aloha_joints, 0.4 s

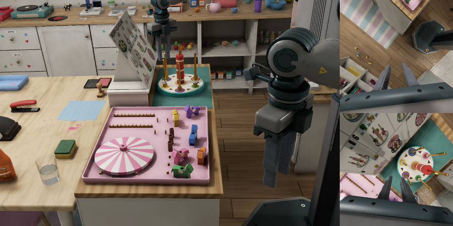R joints 65 73 -74 96 -98 82 88, 539 -542 973, 1 0 -100, -91 -42 0, 30. L joints 36 86 -30 129 91 -96 170, 396 472 1095, 0 0 -100, -78 -63 0, 42. Torso joints 823. Base. Camera 647 999 1570, -7 -86 -50, -99 11 -5
[0.621, 1.509, -0.532, 2.247, 1.584, -1.670, 2.960, 0.33, 1.130, 1.273, -1.290, 1.678, -1.716, 1.436, 1.532, 0.23, 0.823, 0.000, 0.000, 0.000]

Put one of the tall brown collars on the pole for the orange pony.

[0.620, 1.510, -0.532, 2.248, 1.585, -1.668, 2.960, 0.33, 1.121, 1.132, -1.307, 1.840, -1.790, 1.482, 1.803, 0.23, 0.823, 0.000, 0.000, 0.000]
